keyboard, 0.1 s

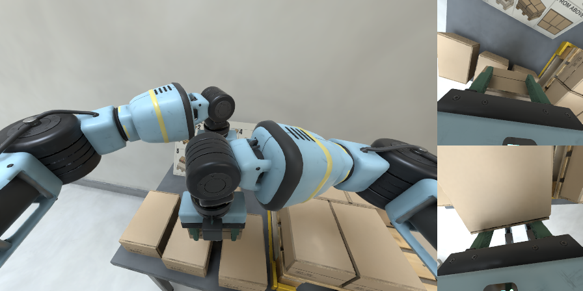R -8 359 154, 1 100 0, 100 -1 -1, 70. L -5 357 367, 0 100 2, 100 0 -2, 70. Base. Camera 612, 0 60 80, 100 0 0

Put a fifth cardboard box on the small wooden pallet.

R> x1 L> x1 B 0 -15 -1.6
